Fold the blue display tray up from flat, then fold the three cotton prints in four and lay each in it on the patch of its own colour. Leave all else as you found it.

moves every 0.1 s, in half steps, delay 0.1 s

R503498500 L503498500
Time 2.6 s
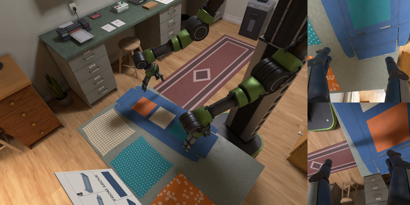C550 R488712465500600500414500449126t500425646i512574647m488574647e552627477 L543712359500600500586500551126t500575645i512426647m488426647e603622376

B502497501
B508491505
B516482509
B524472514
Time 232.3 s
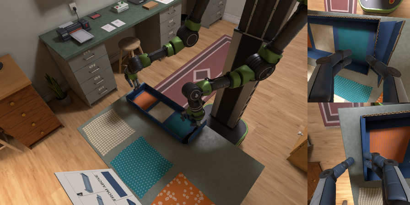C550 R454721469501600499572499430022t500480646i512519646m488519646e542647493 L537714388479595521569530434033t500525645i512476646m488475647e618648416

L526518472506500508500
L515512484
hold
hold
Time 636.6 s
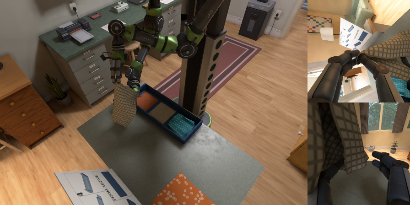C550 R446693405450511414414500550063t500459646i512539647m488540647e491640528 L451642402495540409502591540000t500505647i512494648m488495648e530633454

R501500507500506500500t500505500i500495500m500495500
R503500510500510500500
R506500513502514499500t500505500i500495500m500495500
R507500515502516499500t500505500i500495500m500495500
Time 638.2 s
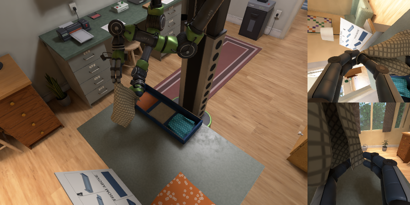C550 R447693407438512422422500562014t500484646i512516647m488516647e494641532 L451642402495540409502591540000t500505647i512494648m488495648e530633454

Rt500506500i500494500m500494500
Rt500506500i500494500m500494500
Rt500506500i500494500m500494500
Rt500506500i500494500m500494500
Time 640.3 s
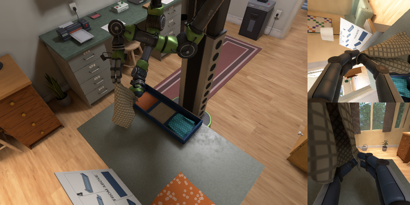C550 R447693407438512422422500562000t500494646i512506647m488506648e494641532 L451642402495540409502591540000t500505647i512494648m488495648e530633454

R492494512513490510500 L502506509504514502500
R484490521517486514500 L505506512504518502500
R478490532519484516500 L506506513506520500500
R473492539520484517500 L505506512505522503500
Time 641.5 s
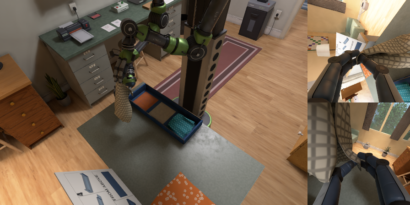C550 R439688421454523415414465537000t500494646i512505647m488506648e499641541 L452644406466547419513588546000t500505647i512494648m488495648e544638454

R474486538521484516500 L505508512506522500500
R476486539521484516500 L503508510505522503500
R477484538523484517500 L503508510505520503500
R477484538523484517500 L505508509505520503500
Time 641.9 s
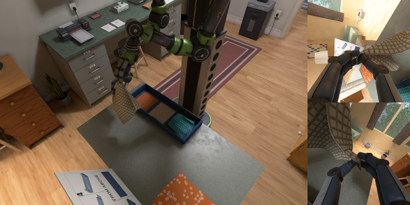C550 R435685426459529414415454524000t500494646i512505647m488506648e499641542 L453645407456549425517587546000t500505647i512494648m488495648e549639454

R477484535523486517500 L506508510507522502500
R477482535521486516500 L506508510507522502500
R479480534521484516500 L503508510505522503500
R479478534521484516500 L503508510505522503500
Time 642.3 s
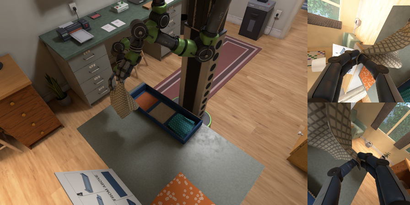C550 R432682431463536414418443511000t500494646i512505647m488506648e499641542 L454646409447551432522586547000t500505647i512494647m488495648e554640454

R479478534520484517500 L503508510504522502500
R480480532519488516500 L503510510504522502500
R482482531517492514500 L503512510505522503500
R483484530516496515500 L505514509507522502500
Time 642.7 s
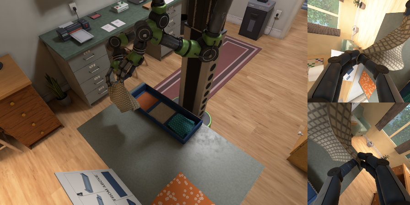C550 R429679436467542416423436498000t500494646i512505647m488506648e499641541 L454647410438551441526585546000t500505647i512494647m488495648e558640454

R483486530514498514500 L503516510507522502500
R485488531514498514500 L505518509507522502500
R483488530514498514500 L503522510505522503500
R485490529514496514500 L503522510504522502500
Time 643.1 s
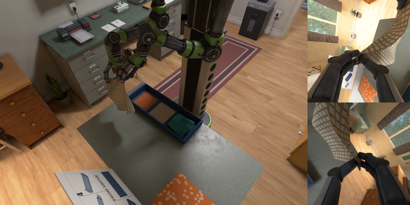C550 R427676441465546419429430491000t500494646i512505647m488506648e499641541 L455649411431553451531583546000t500505647i512494647m488495648e561641454

R486490527514496514500 L503524510504520502500
R486492527514496514500 L505528509506520500500
R488494526514498514500 L505530509507522502500
R488496526514498514500 L503532510505522503500
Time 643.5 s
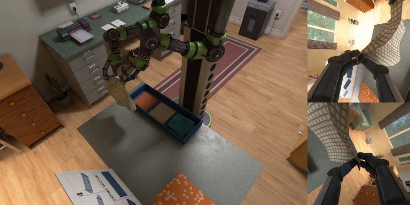C550 R425674445463550422435426484000t500494646i512505647m488506648e500641542 L456653412425553460535582545000t500505647i512494647m488495648e565641454

R489496525514498514500 L503534510505522503500
R489498525516498515500 L503536510505522503500
R489500525516498515500 L502538509505522503500
R491502523514496514500 L502540509505522503500
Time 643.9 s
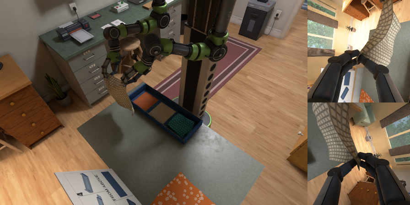C550 R424673448459553426441423477000t500494646i512505647m488506648e501641542 L456658414420553472539582543000t500505647i512494647m488495648e568641455

R491502523514496514500 L502540509504520502500
R493504522514498514500 L503544510504516502500
R494504521514498514500 L503544510503510500500
R494506521514498514500 L503548513
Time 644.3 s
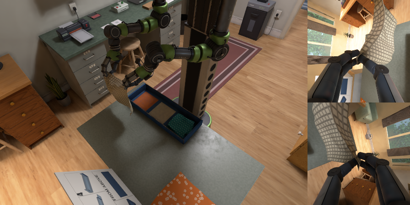C550 R422673451456556429448420470000t500494646i512505647m488506648e501641543 L457665415417552482542581541000t500505647i512494647m488495648e569641456

R496508520514496514500 L503548513
R496510520514496514500 L503550513
R496510517514498514500 L503548513
R498506513511498509500 L501538510
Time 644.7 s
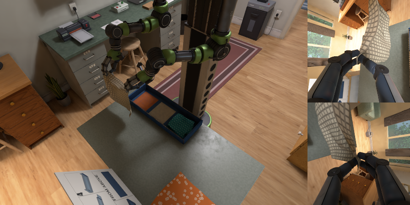C550 R422674454453558433454419462000t500495646i512505647m488506648e502641544 L458672416416552483543581541000t500505647i512494647m488495648e572641457

hold
hold
hold
hold
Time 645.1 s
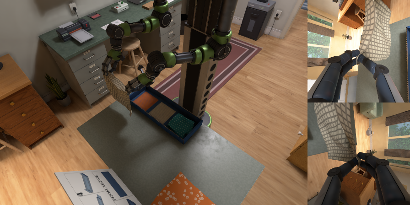C550 R422675455452558435457419459000t500495646i512505647m488506648e503641544 L458676417416552483543581541000t500505647i512494647m488495648e572641457

hold
hold
R498504504
R498506504 L501500504
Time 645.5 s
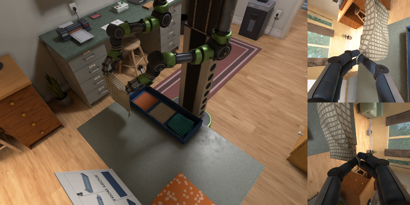C550 R422675455452558435457419459000t500495646i512505647m488506648e503641544 L458676417416552483543581541000t500505647i512494647m488495648e572641457

hold
hold
hold
hold
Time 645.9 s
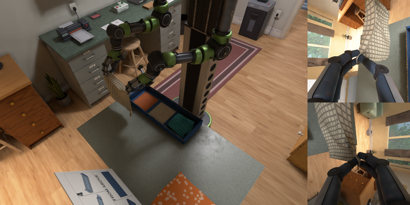C550 R422675455452558435457419459000t500495646i512505647m488506648e503641544 L458675417416552483543581541000t500505647i512494647m488495648e572641457

hold
hold
hold
hold
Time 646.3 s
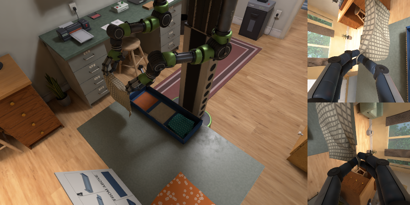C550 R422675455452558435457419459000t500495646i512505647m488506648e503641544 L458675417416552483543581541000t500505647i512494647m488495648e572641457

hold
hold
hold
hold
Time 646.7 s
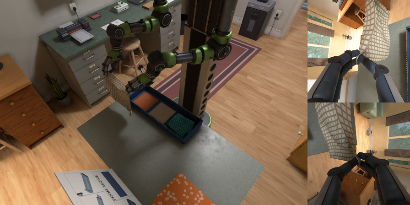C550 R422675455452558435457419459000t500495646i512505647m488506648e503641544 L458675417416552483543581541000t500505647i512494647m488495648e572641457

hold
hold
hold
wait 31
R510510502 L510508499
